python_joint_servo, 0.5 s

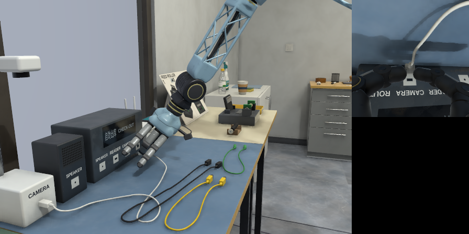R joints 40 52 18 101 -63 -4 -49, 820 -308 44, 58 -1 -82, 14 99 9, 10, tips 0 -18 158, 30 126 156, 0 15 160, -30 125 157. Torso joints 506. Camera 603 678 382, 11 -97 -21, -99 -11 -1
arm.servo_j([0.704, 0.906, 0.314, 1.756, -1.106, -0.072, -0.854])
arm.gripper.move(0.010)
arm.move_thumb(0.000, -0.018, 0.158)
arm.move_index(0.030, 0.126, 0.156)
arm.move_middle(0.000, 0.015, 0.160)
arm.move_ring(-0.030, 0.125, 0.157)
torso.move(0.506)

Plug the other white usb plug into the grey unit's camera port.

arm.servo_j([0.579, 0.890, 0.169, 1.755, -1.009, -0.147, -0.861])
arm.gripper.move(0.000)
arm.move_thumb(0.000, -0.010, 0.153)
arm.move_middle(0.000, 0.002, 0.153)
arm.move_ring(-0.030, 0.126, 0.155)
